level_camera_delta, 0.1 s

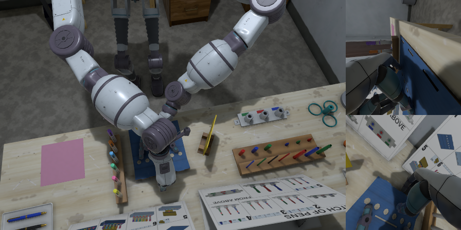R -36 949 227, -20 95 24, 20 28 -94, 40, tips 21 27 153, 29 88 155, 6 89 154. L -55 972 307, 16 56 -81, 98 1 20, 85, tips 21 14 152, 22 -127 153, 8 -55 93. Base. Camera 987, 1 90 44, 100 -1 0

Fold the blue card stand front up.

R497492512499500500499t500500500i500500500m500500500 L502516498502500500485t515485504i506514503m500500500
